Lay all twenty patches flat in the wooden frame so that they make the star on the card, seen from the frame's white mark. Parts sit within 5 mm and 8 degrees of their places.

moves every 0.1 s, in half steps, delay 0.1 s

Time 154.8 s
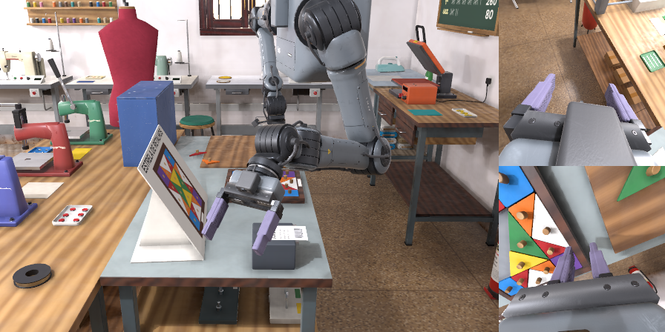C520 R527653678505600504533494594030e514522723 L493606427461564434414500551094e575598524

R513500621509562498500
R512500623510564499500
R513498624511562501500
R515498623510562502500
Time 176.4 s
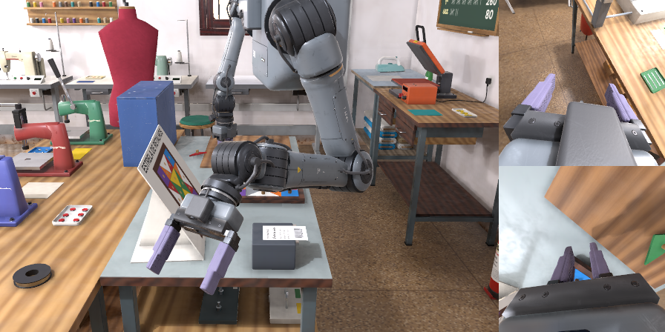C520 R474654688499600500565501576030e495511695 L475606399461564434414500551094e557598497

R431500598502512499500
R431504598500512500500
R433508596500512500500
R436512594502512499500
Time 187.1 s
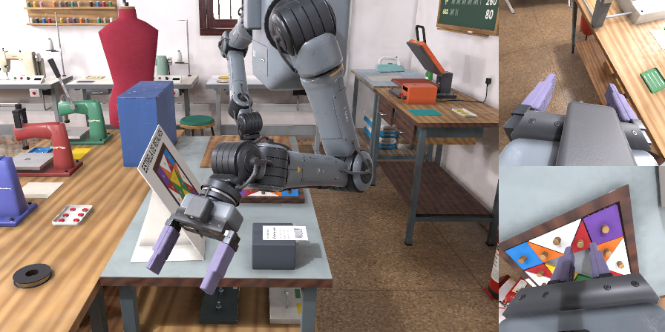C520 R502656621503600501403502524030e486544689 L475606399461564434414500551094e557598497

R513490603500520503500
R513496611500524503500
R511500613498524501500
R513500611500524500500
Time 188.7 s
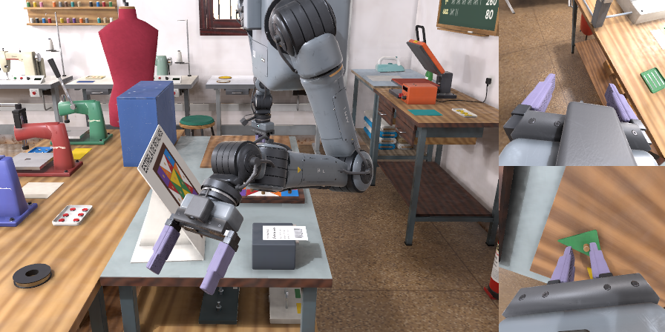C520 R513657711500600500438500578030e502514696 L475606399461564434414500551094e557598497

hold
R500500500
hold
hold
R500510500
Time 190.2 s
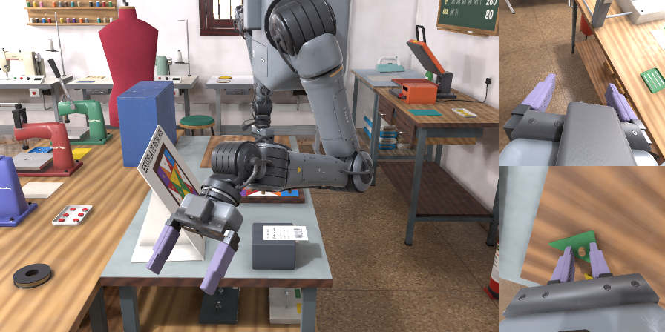C520 R513663713500600500439500579030e499521696 L475606399461564434414500551094e557598496

hold
hold
hold
hold
R500484500
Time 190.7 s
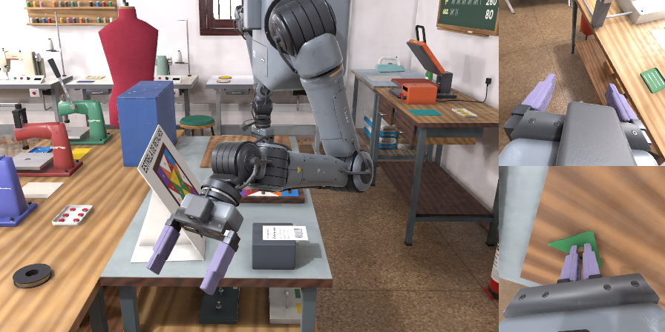C520 R513663713500600500439500579011e499521696 L475606399461564434414500551094e557598496

R499468498500502500500
R499460490500508500500
R500460473500514500500e524452500
R500470442500530500500
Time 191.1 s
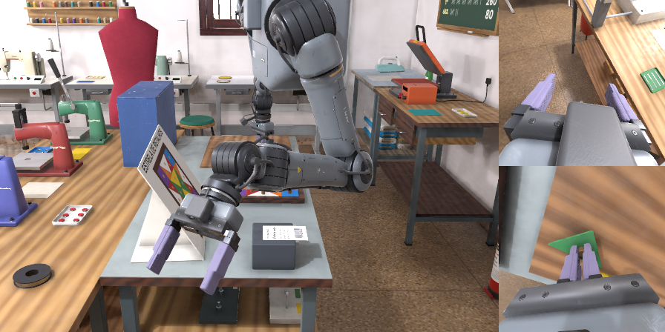C520 R513656711500600500442500581011e501514696 L475606399461564434414500551094e557598497

R499480413500546500500
R498490395500556500500
R499496387500560500500
R500498385500562500500
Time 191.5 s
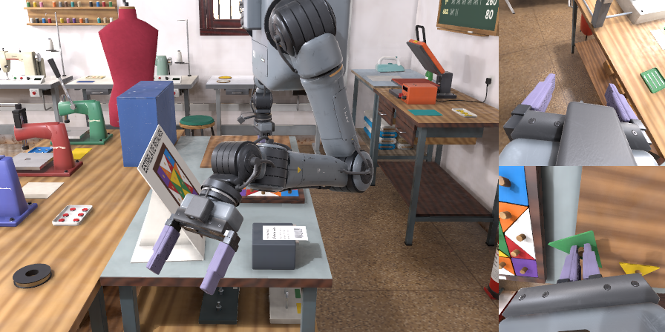C520 R513652691500600500475499597011e505507696 L475606399461564434414500551094e557598496

R499500384498562501500
R499500384498562501500
R498500382500562500500
R499504384500562500500
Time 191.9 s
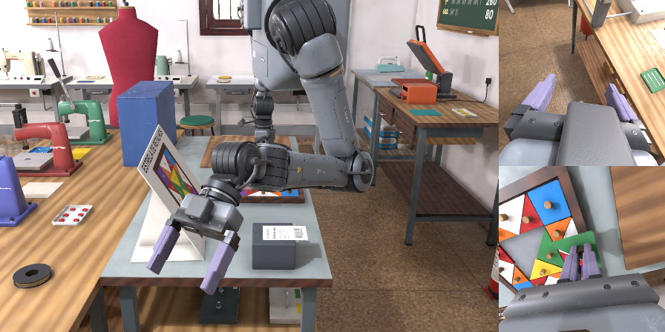C520 R513652665499600500523500597011e504512696 L475606399461564434414500551094e557598496

R499506384498562501500
R499508389498560501500
R499510399500556500500
R498510419500544500500
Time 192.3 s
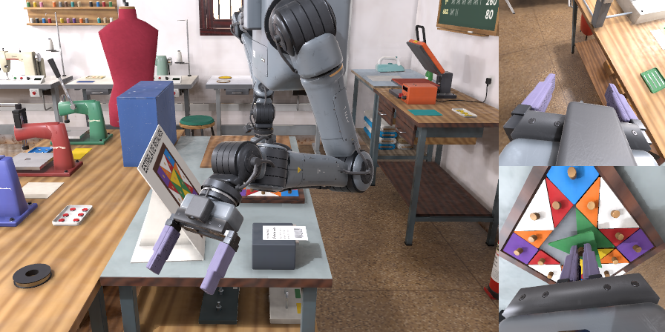C520 R512654640499600500565500576011e497527695 L475606399461564434414500551094e557598496

R500508442499530498500
R501504467499518498500
R499502487500508500500
hold
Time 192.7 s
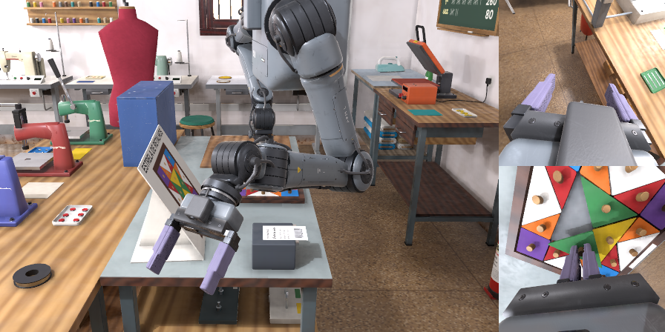C520 R512655628500600500579500561011e492539692 L475606399461564434414500551094e557598496

R500500500
hold
hold
R499510498
R499520498502500499500
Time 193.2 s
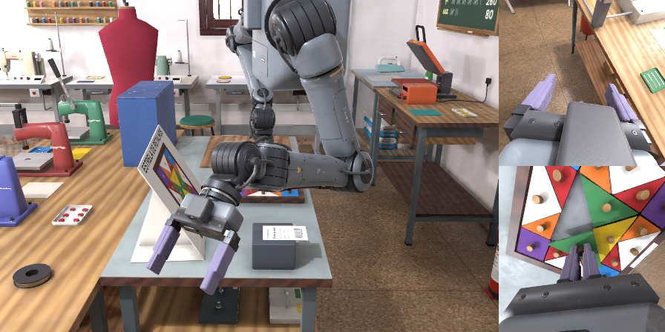C520 R512655628500600500579500561011e492539692 L475606399461564434414500551094e557598496

R499526498
R499524498
R504518499
R506510498
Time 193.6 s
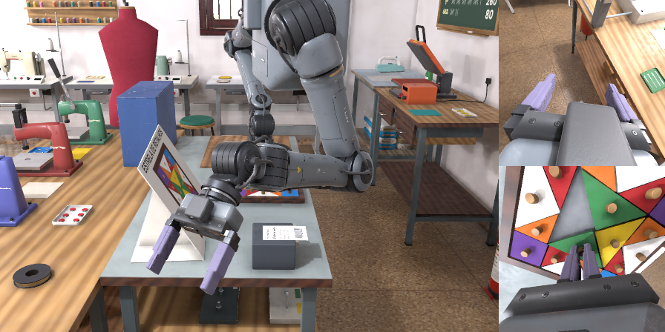C520 R512661628500600501579499561011e490544690 L475606399461564434414500551094e557598496

R504506499
R502502499500500500519
hold
hold
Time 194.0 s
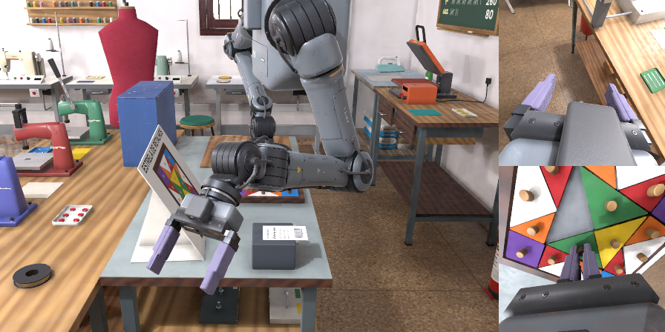C520 R513662628500600501580499561011e490545689 L475606399461564434414500551094e557598496

hold
hold
hold
hold
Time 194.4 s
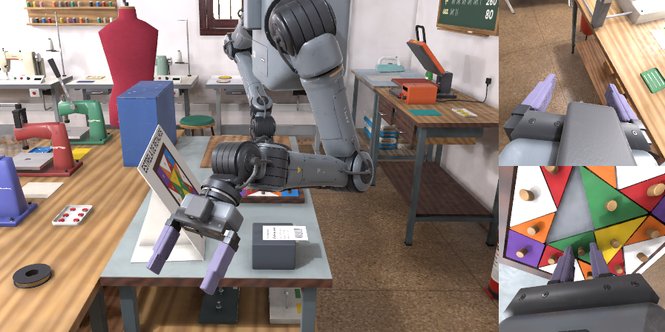C520 R513662628500600501579499561030e490545689 L475606399461564434414500551094e557598496

hold
R500490500
R500478503
R503470513
R505470527
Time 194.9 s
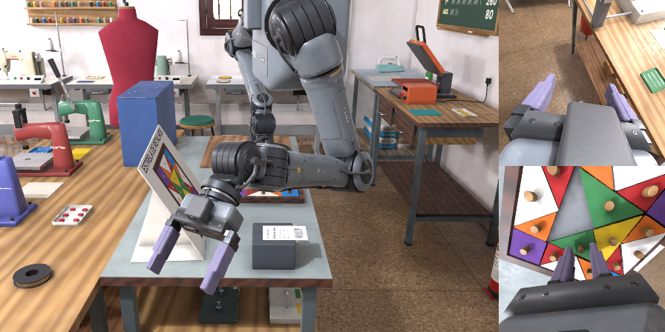C520 R513658628500600501579499561030e491543690 L475606399461564434414500551094e557598496

R509478556
R514486583
R519492603
R517496610
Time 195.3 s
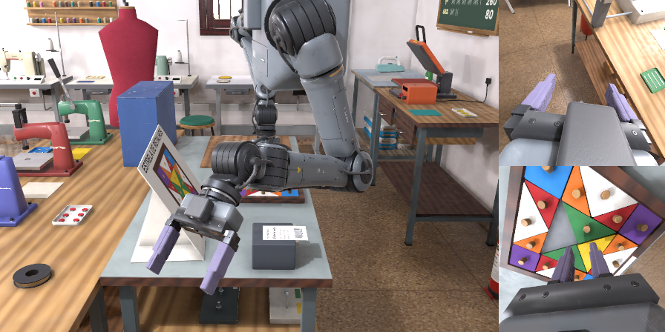C520 R515654643500600501579499561030e496530694 L475606399461564434414500551094e557598497

R518498612
R520498613
R520500613
R520500613e518470500
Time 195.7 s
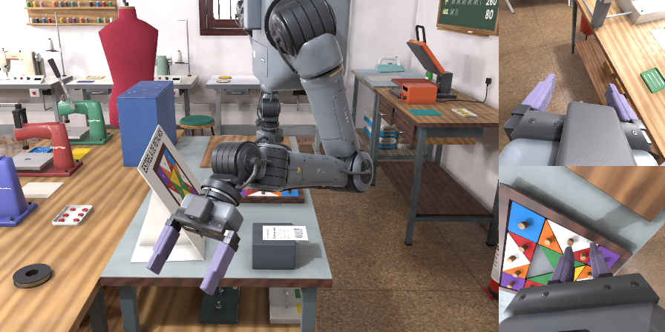C520 R520654668500600501579499561030e501516696 L475606399461564434414500551094e557598497

R518500612
R517500613
R520498613500500500500
R518500612498500501500
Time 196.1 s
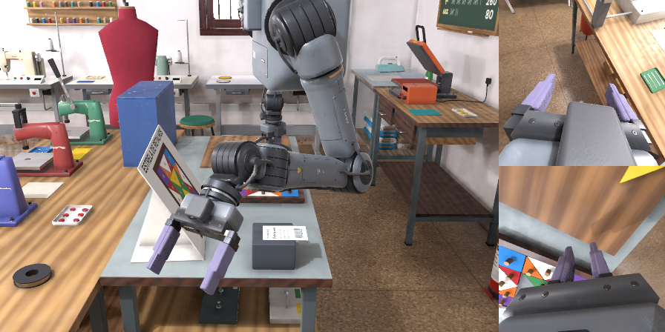C520 R524654693500600501580500561030e503511696 L475606399461564434414500551094e557598496

R518504612e484526500
R518508612e480544499
R519512606
R516514597
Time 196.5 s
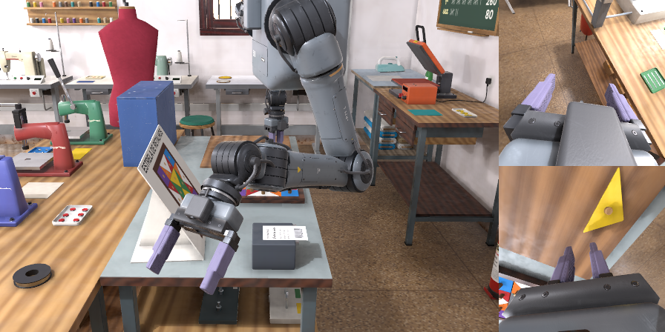C520 R528655718500600500580500561030e501517696 L475606399461564434414500551094e557598496

R512512580
R509510556
R505508530
R503504513
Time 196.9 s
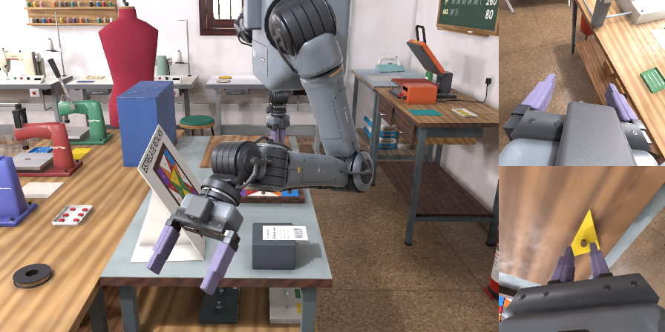C520 R531657734500600500580500561030e500529695 L475606399461564434414500551094e557598496

R500502506
R500500503
hold
hold
R500510500
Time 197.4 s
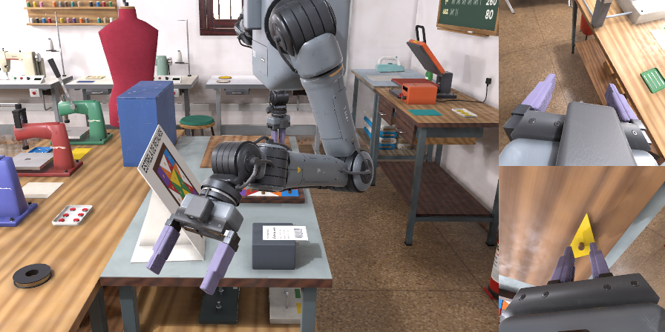C520 R531658735500600500580500561030e501531695 L475606399461564434414500551094e557598496

R498520501
R500526500e510520496
R500524500e510518496
R503512500e503514497
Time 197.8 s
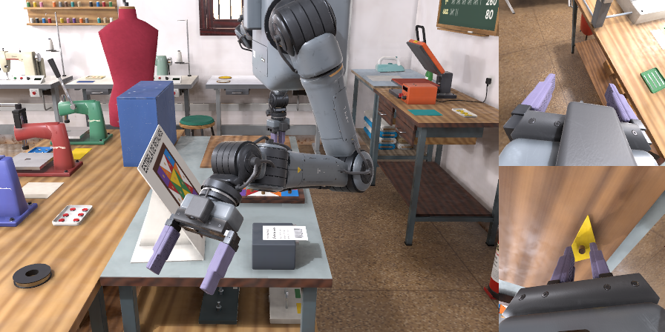C520 R530661735499600500580501561030e502535694 L475606399461564434414500551094e557598496

R497504500500500500500
hold
R500500500500500500470
R500500500
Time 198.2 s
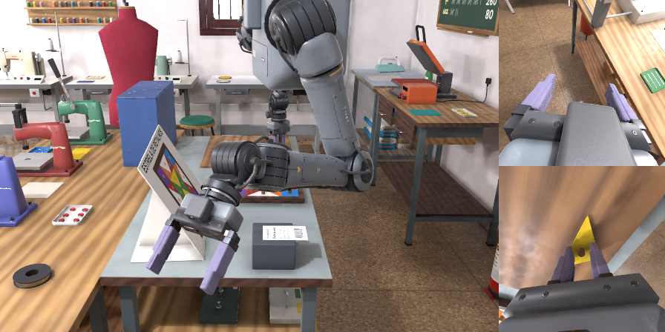C520 R531663735500600500580500560030e502536694 L475606399461564434414500551094e557597496

hold
R500502500
hold
hold
hold
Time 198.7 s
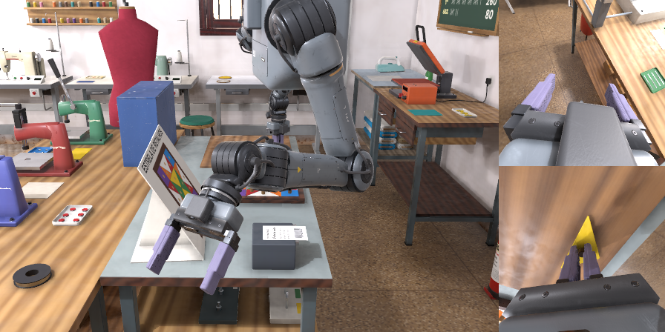C520 R531663735500600500580500561011e502537694 L475606399461564434414500551094e557597496

hold
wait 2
R501484502
R500468500
R495460491
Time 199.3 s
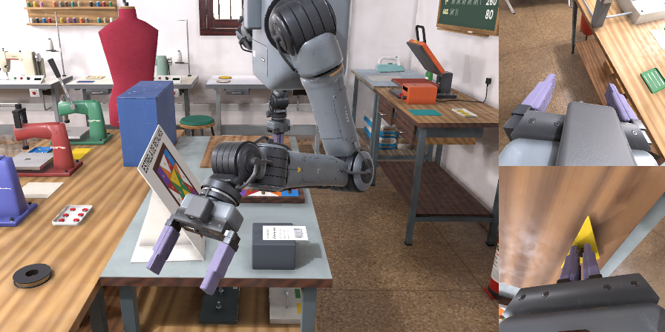C520 R531661735500600500580500561011e502535694 L475606399461564434414500551094e557597496

R492462473
R485470444
R476480415
R469490395
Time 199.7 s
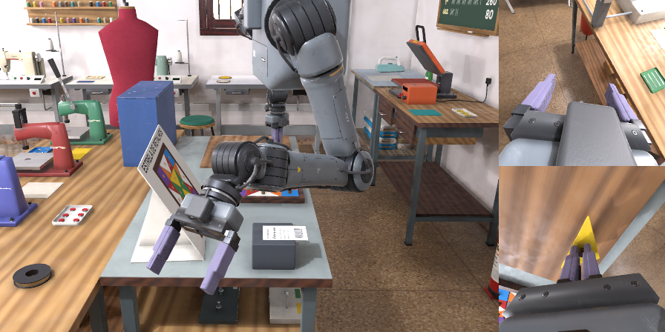C520 R528653726500600501580500560011e500522696 L475606399461564434414500551094e557597496

R466496386
R466498383
R468500385
R466502383
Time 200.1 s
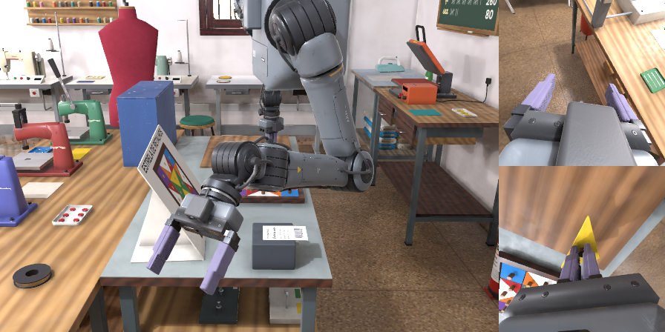C520 R521652700500600500579500561011e499511696 L475606399461564434414500551094e557597496

R465500384500502500500
R466500386
R468502385
R468504385
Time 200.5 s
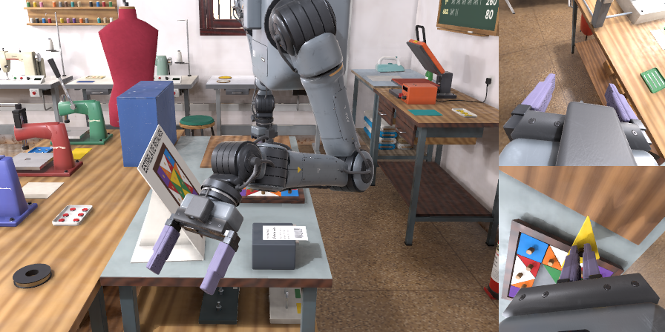C520 R513652675500600501580500560011e499510695 L475606399461564434414500551094e557597496

R466506386
R467508390
R471508398
R477508419
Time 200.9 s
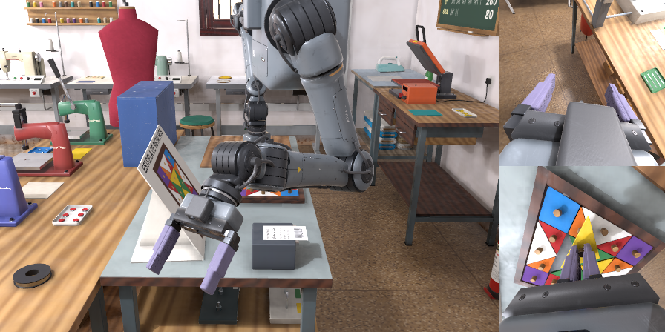C520 R506654649500600501580500560011e497520695 L475606399461564434414500551094e557597496

R482508444
R491504468
R497502487
hold
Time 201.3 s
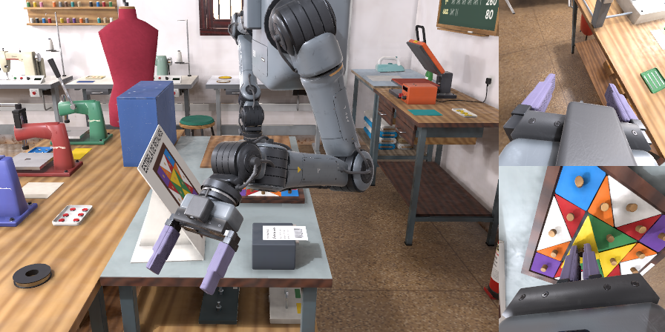C520 R503655638500600500580500560011e495529694 L475606399461564434414500551094e557597496

R500502500
hold
hold
R500508500500502500500
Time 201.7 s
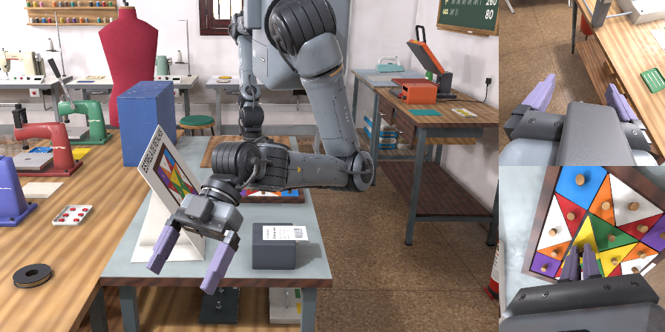C520 R503655638500600500580500560011e495530694 L475606399461564434414500551094e557597496

R500518500
R500524500
R500524500
R500518500
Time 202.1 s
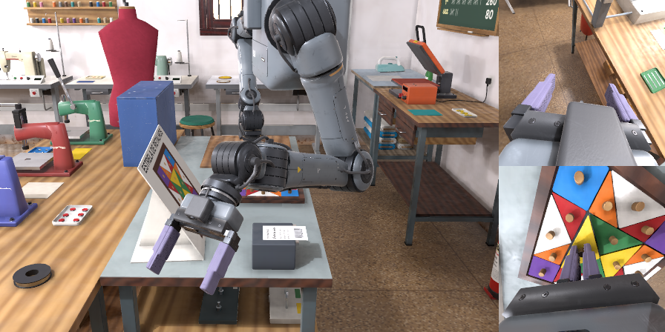C520 R502659638500600500581500559011e495533694 L475606399461564434414500551094e557597496

R502512499
hold
R500502500500500500519
hold
R499500498
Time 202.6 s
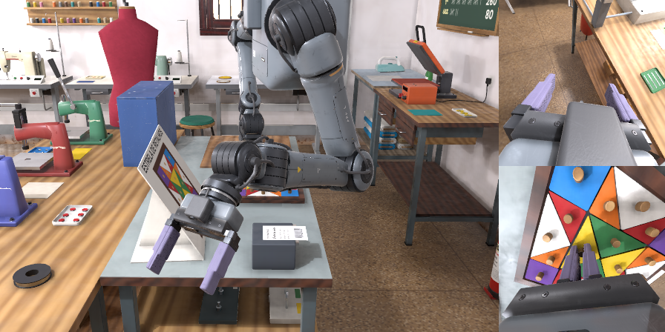C520 R503662638500600500581500559011e495535693 L475606399461564434414500551094e557597496

hold
hold
hold
hold
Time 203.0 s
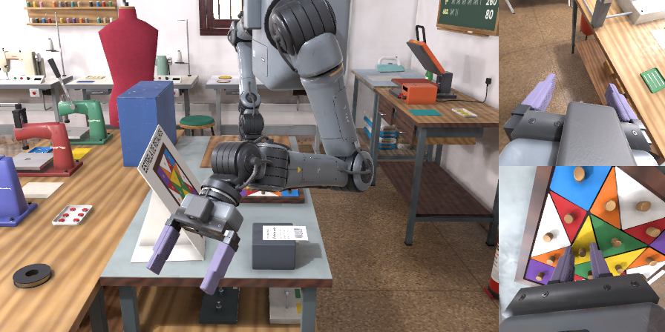C520 R503662638500600500581500559030e495535693 L475606399461564434414500551094e557597496

hold
R500486500
R498470501
R491456508
R479450516500500500540
